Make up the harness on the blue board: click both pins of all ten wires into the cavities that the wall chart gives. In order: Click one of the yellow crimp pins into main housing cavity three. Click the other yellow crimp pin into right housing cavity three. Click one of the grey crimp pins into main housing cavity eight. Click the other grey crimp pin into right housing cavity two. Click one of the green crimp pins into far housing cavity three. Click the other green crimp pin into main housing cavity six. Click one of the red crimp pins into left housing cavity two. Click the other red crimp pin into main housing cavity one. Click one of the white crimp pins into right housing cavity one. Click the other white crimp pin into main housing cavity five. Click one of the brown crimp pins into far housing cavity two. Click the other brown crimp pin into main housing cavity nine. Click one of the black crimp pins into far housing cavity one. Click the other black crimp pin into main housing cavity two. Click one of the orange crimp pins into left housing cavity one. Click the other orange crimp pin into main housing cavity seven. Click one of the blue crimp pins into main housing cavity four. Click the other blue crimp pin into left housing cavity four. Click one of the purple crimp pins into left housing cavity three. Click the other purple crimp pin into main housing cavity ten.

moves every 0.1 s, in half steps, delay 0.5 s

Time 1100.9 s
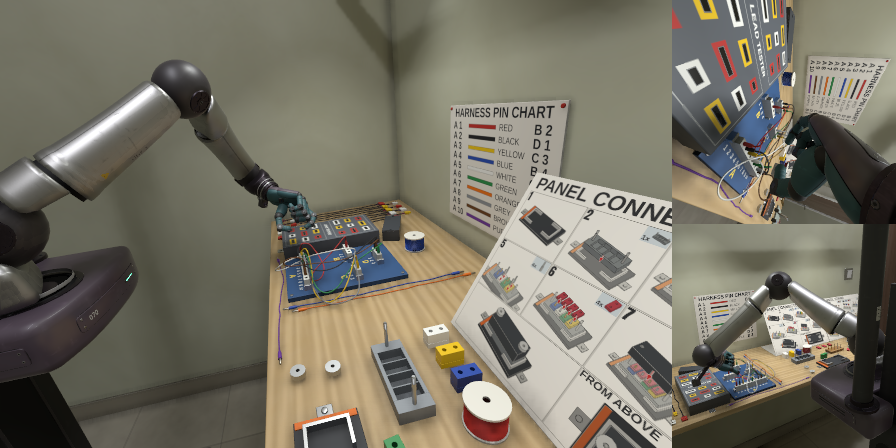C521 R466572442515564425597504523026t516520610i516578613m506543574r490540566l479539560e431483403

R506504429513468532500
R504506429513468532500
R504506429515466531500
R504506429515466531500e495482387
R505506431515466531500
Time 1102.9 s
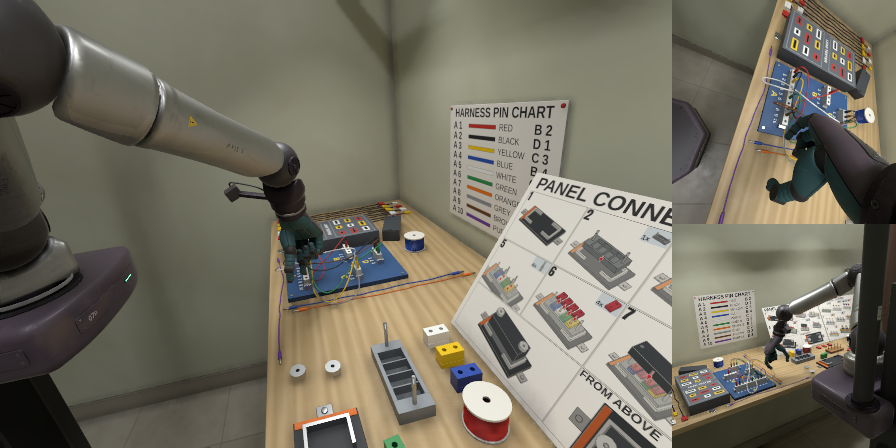C521 R471578391494594467512534593044t515506620i515587621m506543574r490540566l479539560e438481311

hold
hold
R498500501500500500500
hold
R498502501
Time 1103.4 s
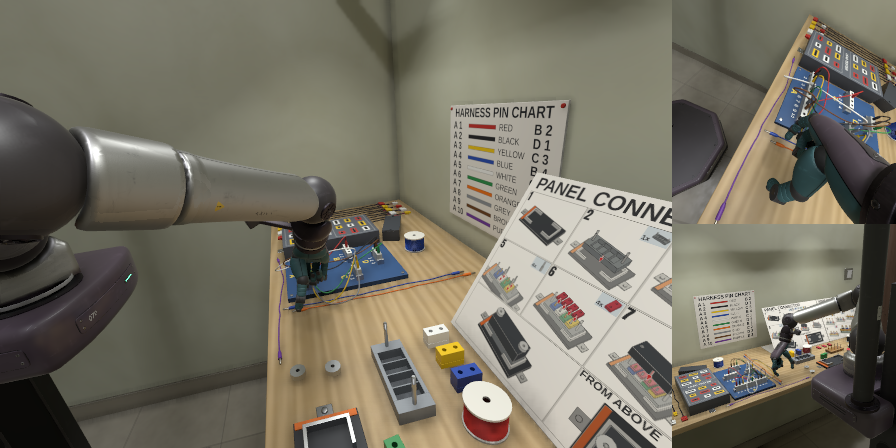C521 R471588384482595476488522597044t515506620i515587621m506543574r490540566l479539560e442502301

R497514499500496500500
R499528498500494500500
R500534500500492500500e511528504
R502532499t500501498i500499498e511530504
R502522495500488500500
R505514491500480500500t500503496i500497495
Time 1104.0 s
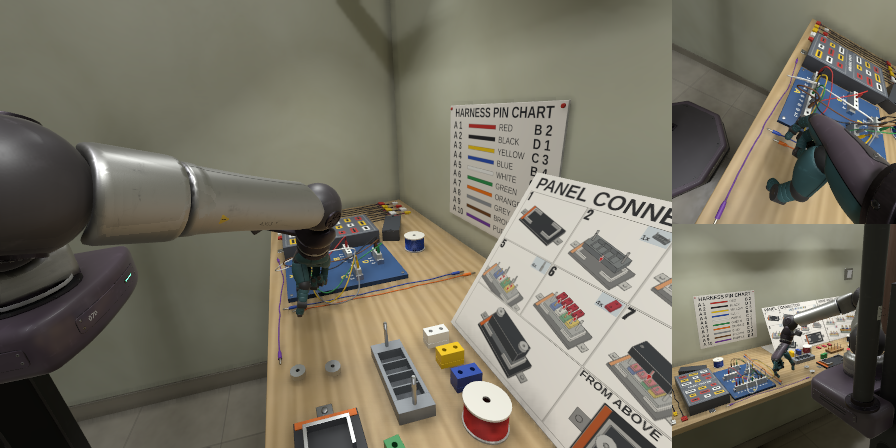C521 R471590384480595477486521597044t515506620i515587621m506543574r490540566l479539560e442505300

R506512488502472499500t500504500i500496500r500500499l500500499
R508512489502470499500t500508499i500493500m500500498r500500498l500500498
R506514488507470501500t500508499i500493500m500500497r500500497l500500497
R505522487508472503500t501507498i501492499m500500497r500500497
R504524489512480506500t501505498i501494499m500500497r500500497l500500498
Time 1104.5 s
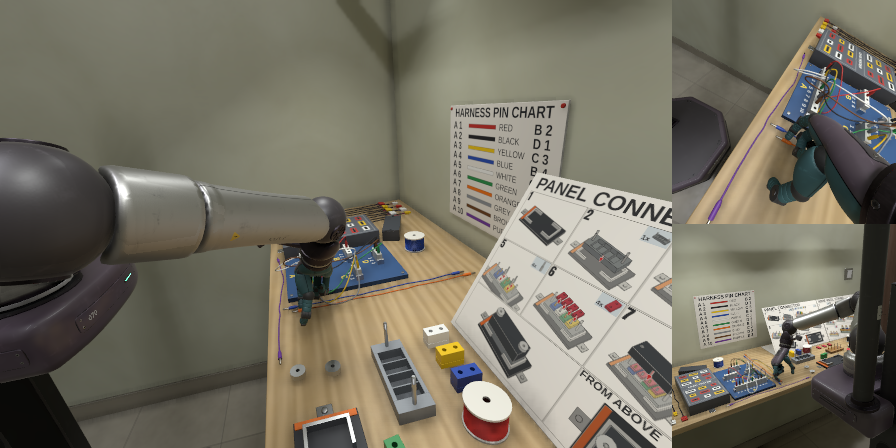C521 R471596383482595476480521596043t515507619i515586619m506543574r490540566l479539560e444510301

R501524493512490506500t500504499i500496500m500500497r500500497l500501498
R498524496512496506500t500504498i500496500m500500497r500501498l500501498
R496522497512500506500t500504498i500496500m500500497r500501498l500501498
R496522497510500506500t500504497i500496499
R497520499509500505500t500503497i500496499r499501498l500500499
